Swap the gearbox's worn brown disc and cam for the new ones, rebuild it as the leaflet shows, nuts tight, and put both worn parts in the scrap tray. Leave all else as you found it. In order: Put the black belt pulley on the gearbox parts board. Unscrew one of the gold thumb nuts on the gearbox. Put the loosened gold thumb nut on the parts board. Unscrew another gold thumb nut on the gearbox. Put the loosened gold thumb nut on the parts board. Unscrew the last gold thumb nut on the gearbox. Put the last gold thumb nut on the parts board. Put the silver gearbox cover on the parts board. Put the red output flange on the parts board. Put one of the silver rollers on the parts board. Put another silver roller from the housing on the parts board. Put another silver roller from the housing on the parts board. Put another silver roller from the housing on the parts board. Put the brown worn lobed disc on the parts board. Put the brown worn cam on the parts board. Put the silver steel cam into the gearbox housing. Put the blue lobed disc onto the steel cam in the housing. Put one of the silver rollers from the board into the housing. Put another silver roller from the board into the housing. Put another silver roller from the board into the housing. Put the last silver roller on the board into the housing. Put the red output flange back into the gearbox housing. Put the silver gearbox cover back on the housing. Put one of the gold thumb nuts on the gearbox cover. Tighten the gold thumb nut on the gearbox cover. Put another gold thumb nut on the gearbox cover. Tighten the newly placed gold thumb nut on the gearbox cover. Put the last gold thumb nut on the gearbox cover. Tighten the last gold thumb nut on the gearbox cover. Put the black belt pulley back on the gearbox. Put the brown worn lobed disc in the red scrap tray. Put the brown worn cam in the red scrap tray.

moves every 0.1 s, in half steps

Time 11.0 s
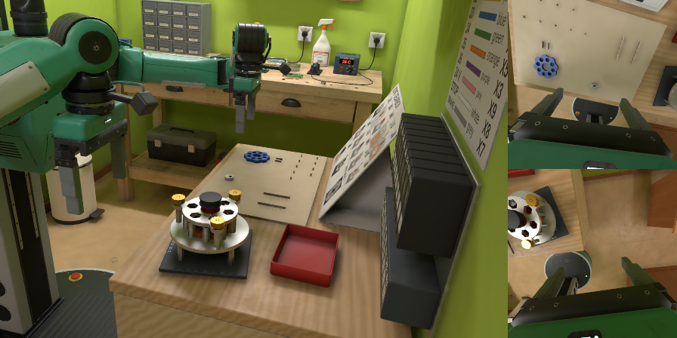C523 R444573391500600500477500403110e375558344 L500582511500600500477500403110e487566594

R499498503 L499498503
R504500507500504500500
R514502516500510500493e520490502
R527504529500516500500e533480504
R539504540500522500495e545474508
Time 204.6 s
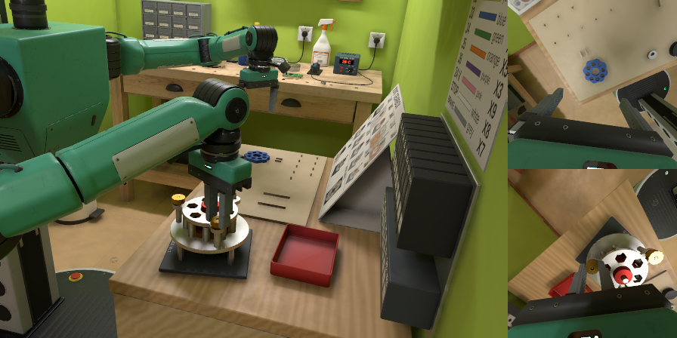C523 R488596411500600501424500565023e415566359 L509587556500600500420500440110e464554634

R496498501500418500500
R497498499500418500500
R497498499500418500500
R497498499500420500500
R497498499500420500500
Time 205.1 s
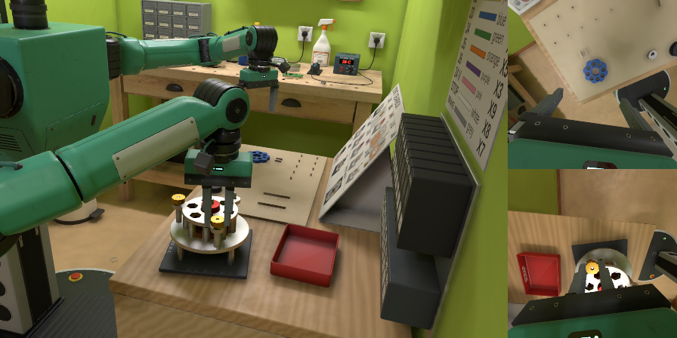C523 R488596412500600501400500495023e415566359 L509587556500600500420500440110e464554634

R497498499500418500500
R497498499500418500500
R497498499500418500500
R497498499500418500500
R497498499500418500500
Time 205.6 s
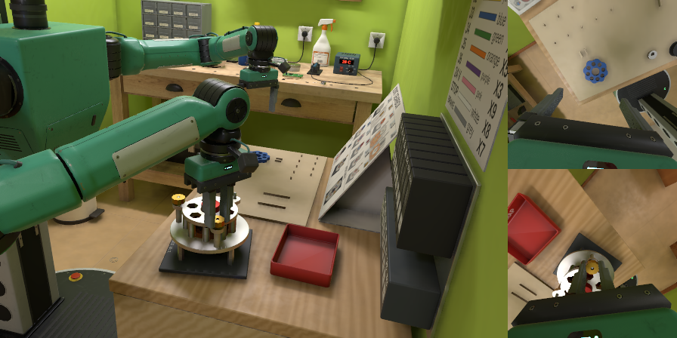C523 R488596411499600500430500429023e415565359 L509587556500600500420500440110e464554634

R497498499500420500500
R497498499500420500500
R498498501500418500500
R498498501500418500500
R498498501500436500500
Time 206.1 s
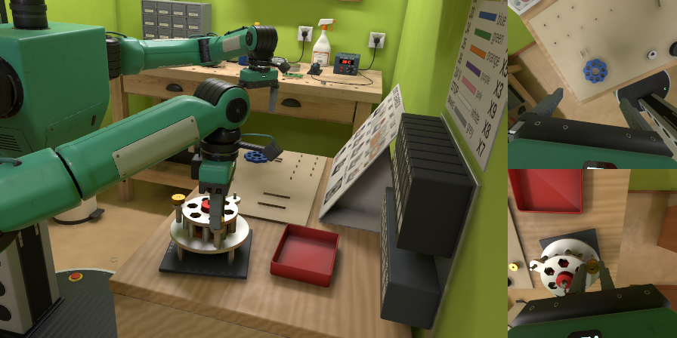C523 R488596411499600500497500400023e415564359 L509587555500600500420500440110e464554634

R498498501500468500500
hold
hold
hold
hold
R498496501e502492499
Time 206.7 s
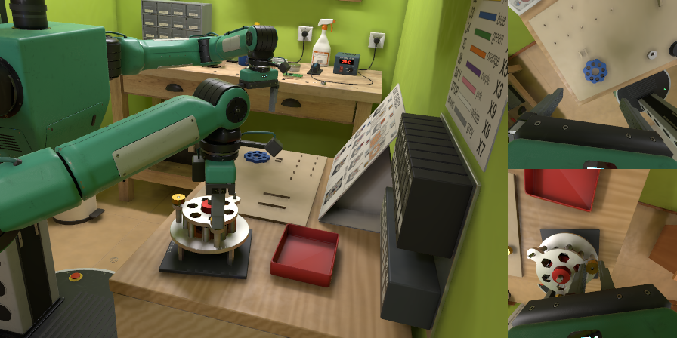C523 R488596411499600500511500401023e415564359 L509587555500600500420500440110e464554634

hold
R498494501e502488499
hold
R498498501e503506503
hold
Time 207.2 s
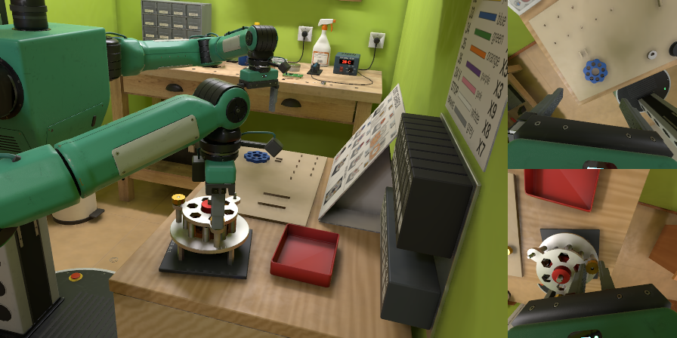C523 R488596411499600500511500401023e414563358 L509587555500600500420500440110e464555634

hold
hold
hold
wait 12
R498498501500500500516
hold
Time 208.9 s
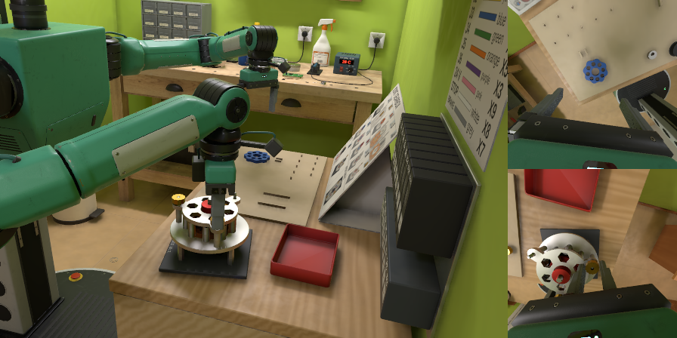C523 R488596411499600500511500401038e415563359 L509587555500600500420500440110e464554634

hold
hold
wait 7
R497498499500512500500
R497498499500536500500
R498498501500556500500
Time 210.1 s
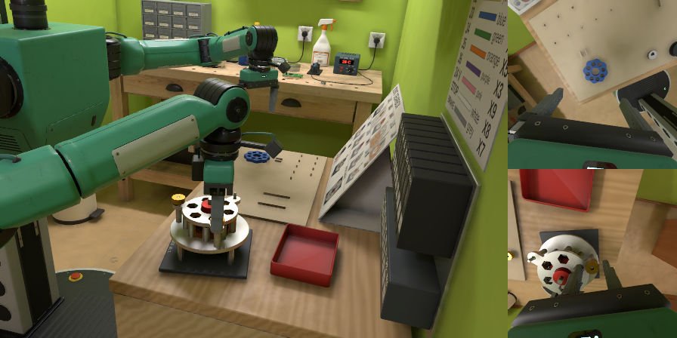C523 R488596411499600500504500400039e414563359 L509587556500600500420500440110e464554634

R498498501500562500500
R498498501500562500500
R500498500500564500500
R500500500500564500500
R498500501499562498500
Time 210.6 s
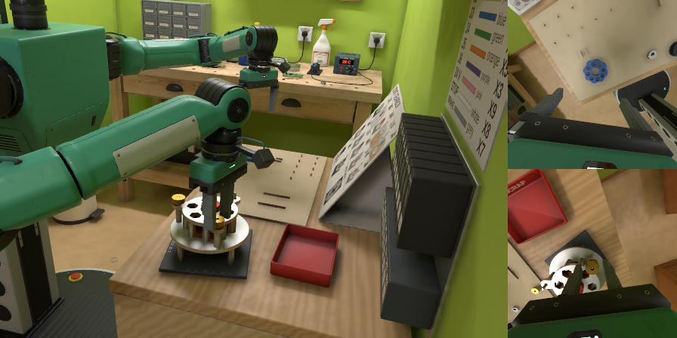C523 R488596411499600500445500417039e415564359 L509587556500600500420500440110e464554634

R496498501499562498500
R497498499500564500500
R497498499500564500500
R498500501500562500500
R498498501502562499500
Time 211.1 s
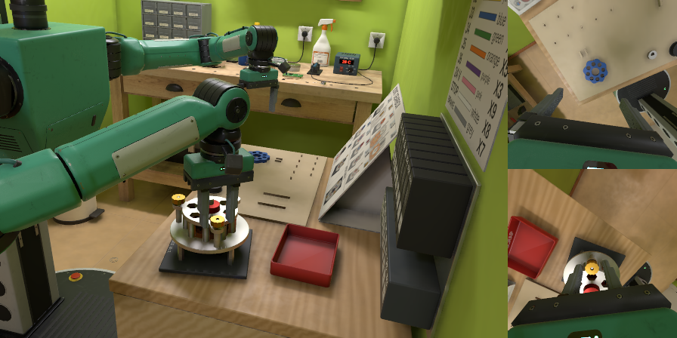C523 R488596411499600500408500461039e415565359 L509587556500600500420500440110e464554634

R500498500502564499500
R500498500500564500500
R498498501500562500500
R498498501500562500500
R497498499500564500500
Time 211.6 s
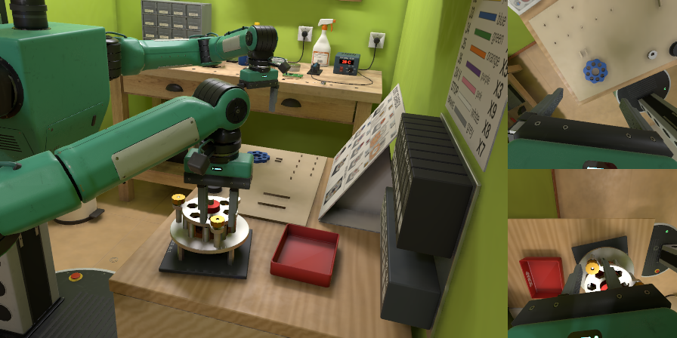C523 R488596411500600501401500512039e414566359 L509587556500600500420500440110e464554634

R497498499500564500500
R498498501500562500500
R498498501500562500500
R498498501500564500500
R496500501500564500500
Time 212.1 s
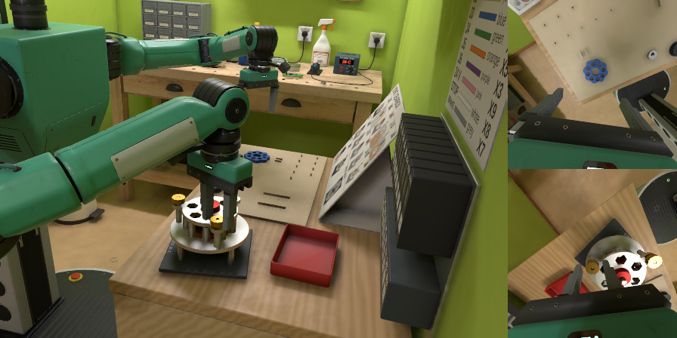C523 R488596411500600501428499569039e414566359 L509587556500600500420500440110e464554634

R496500501500562500500
R498498501500562500500
R498498501500564500500
R498498501500564500500
R498498501498550501500
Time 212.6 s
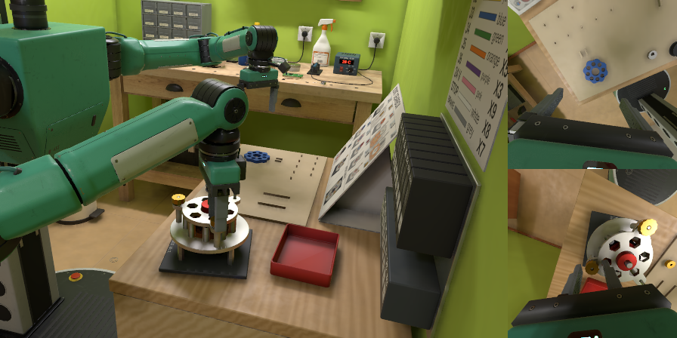C523 R488596411501600501478499597039e414567359 L509587556500600500420500440110e464554634

R500498500498526501500
hold
hold
R497498499
hold
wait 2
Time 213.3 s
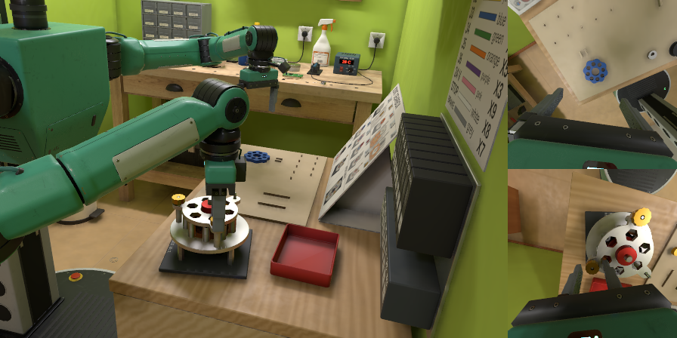C523 R488596411500600500489500599039e415567360 L509587556500600500420500440110e464554634

R498498501501500497496
hold
R497498499500500500496
hold
R498498501500500500496
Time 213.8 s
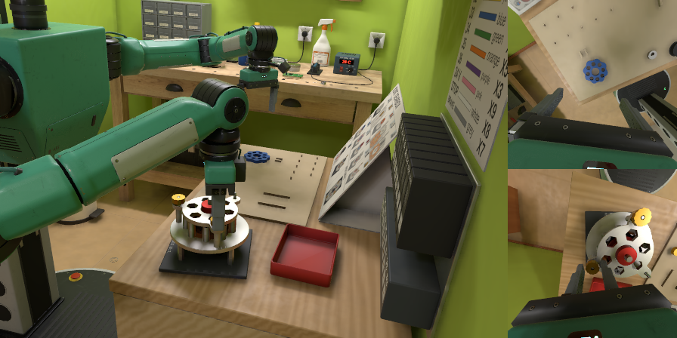C523 R488596411501600500489500599027e415567359 L509587556500600500420500440110e464554634

hold
R498498501500500500496
hold
R498498501500500500496
hold
R498498501500500500496
hold
R498498501500500500505
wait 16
R498498501500486500500
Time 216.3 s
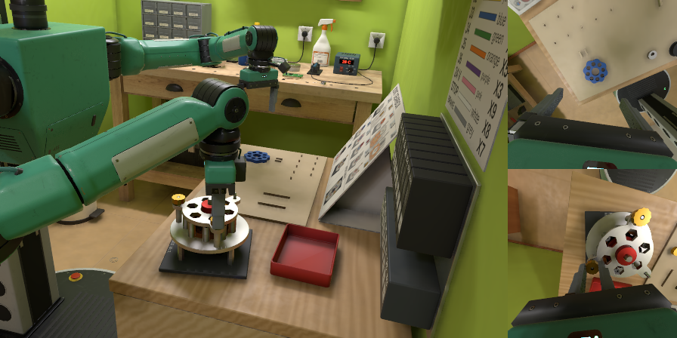C523 R488596411501600500489500599023e415567359 L509587555500600500420500440110e464554634

R498498501500454500500
R498498501500428500500
R498498501500420500500
R498498501500420500500
R498498501500418500500
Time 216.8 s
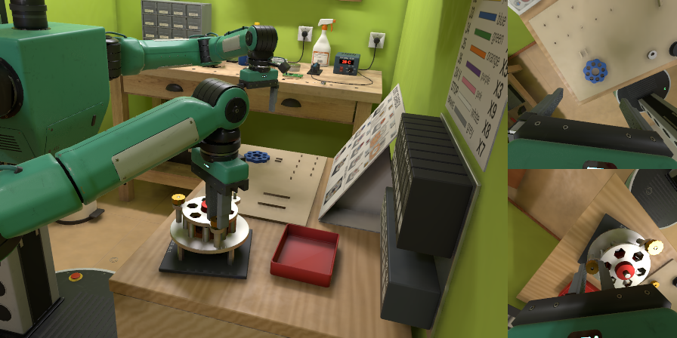C523 R488596411500600501436500577023e415567359 L509587555500600500420500440110e464554634

R498498501500418500500
R498498501500418500500
R497498499500418500500
R497498499500418500500
R497498499500420500500
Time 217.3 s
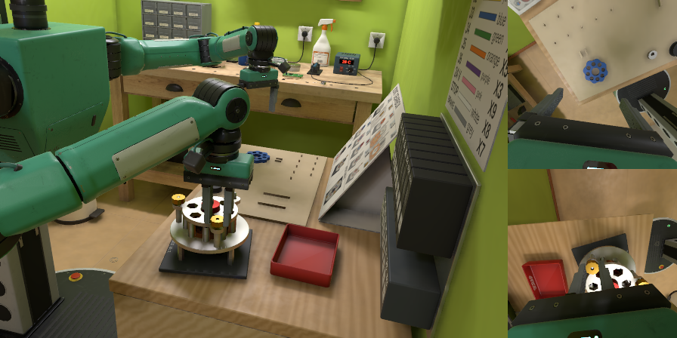C523 R488596411500600501402500519023e415566359 L509587556500600500420500440110e464554634

R498498501500420500500
R498498501500418500500
R498498501500418500500
R497498499500418500500
R497498499500418500500
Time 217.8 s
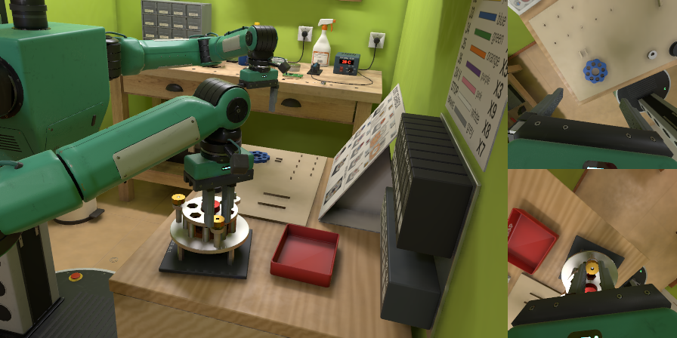C523 R488596411499600501419500441023e415565359 L509587556500600500420500440110e464554634

R497498499500418500500
R497498499500418500500
R497498499500418500500
R497498499500420500500
R498498501500420500500
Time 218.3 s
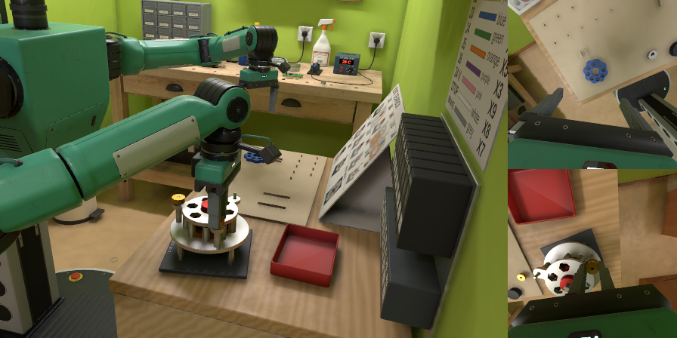C523 R488596411499600500481500402023e415564359 L509587556500600500420500440110e464554634

R498498501500434500500
R498498501500464500500
hold
hold
hold
hold
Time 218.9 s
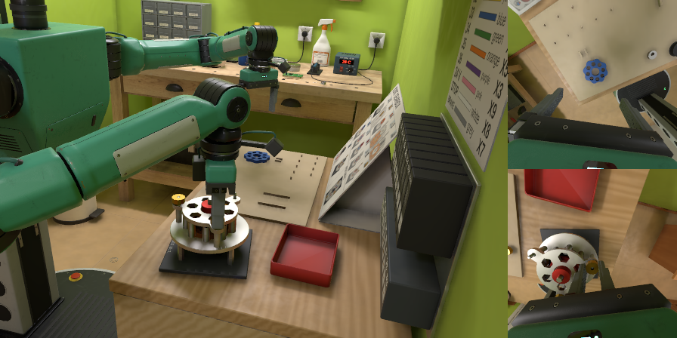C523 R488596411499600500511500401023e415564359 L509587555500600500420500440110e464554634

R498496501e502492499
hold
Re502488499
R498494501 L498498501
R498498501e503506503
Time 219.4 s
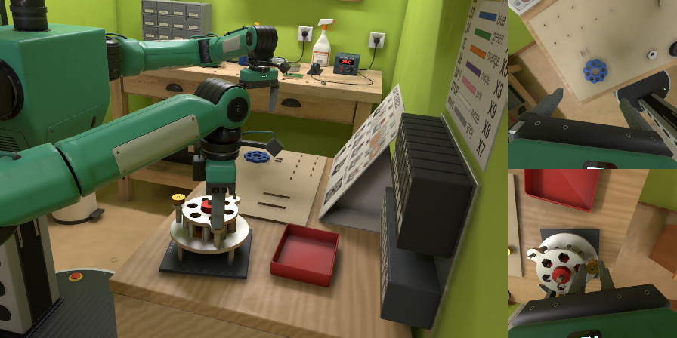C523 R488596411499600500511500401023e415562359 L509587555500600500420500440110e464555634

hold
hold
hold
hold
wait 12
R498498501500500500516
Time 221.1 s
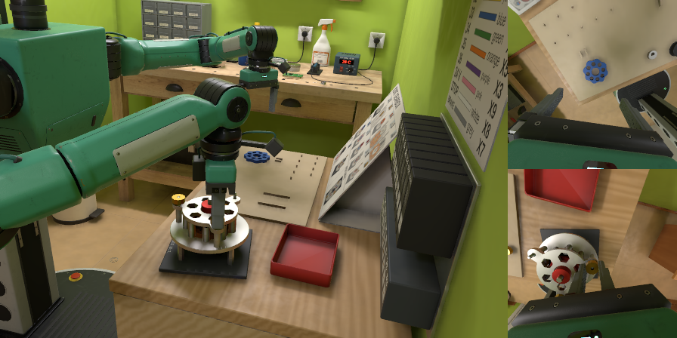C523 R488596411499600500511500401027e415563359 L509587556500600500420500440110e464554634

hold
hold
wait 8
R498498501500500500496
hold
R497498499500500500496
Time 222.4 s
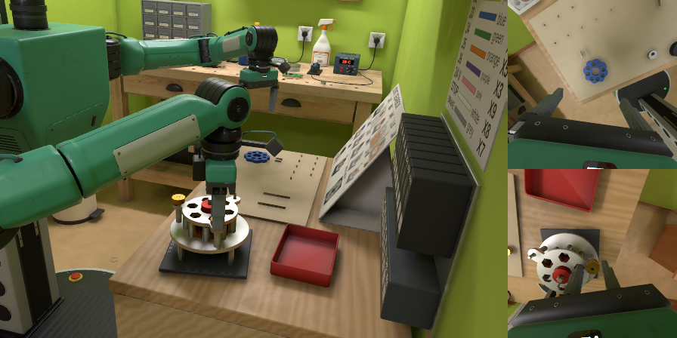C523 R488596411499600500511500401035e415563359 L509587556500600500420500440110e464554634

hold
R498498501500500500496
hold
R498498501500500500496
hold
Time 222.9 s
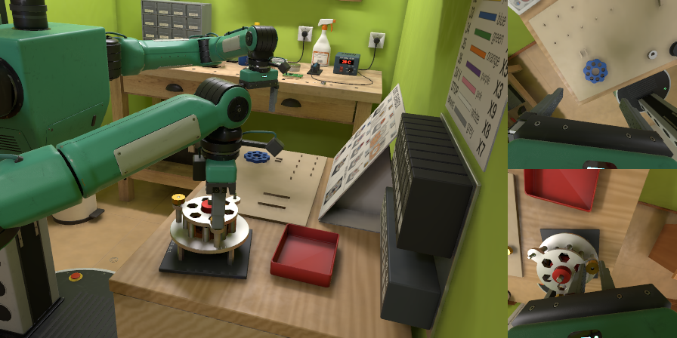C523 R488596411499600499511500401024e415563359 L509587556500600500420500440110e464554634

R498498501499500498496
hold
R498498501500500500496
hold
R498498501500500500505
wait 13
R498498501500500500514
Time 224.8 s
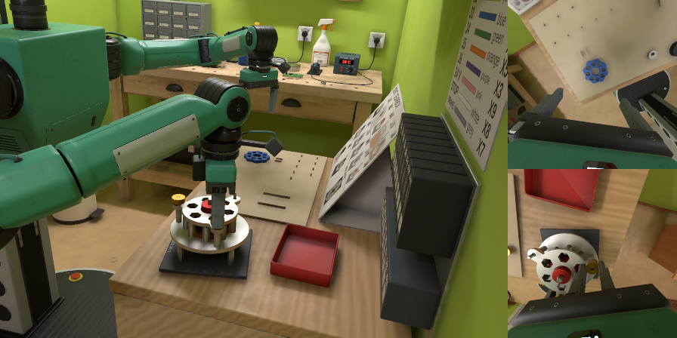C523 R488596411499600499511499401023e415563359 L509587556500600500420500440110e464554634

hold
hold
hold
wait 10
R497498499500512500500
R497498499500536500500
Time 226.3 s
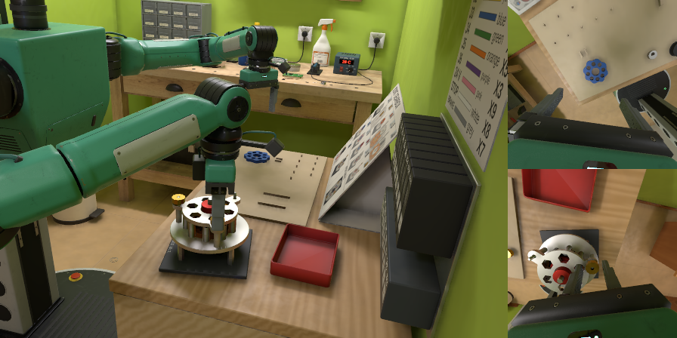C523 R488596411499600499504499400037e415563359 L509587556500600500420500440110e464554634

R498498501500556500500
R498498501499562498500
R498498501499562498500
R497498499500564500500
R497500499500564500500
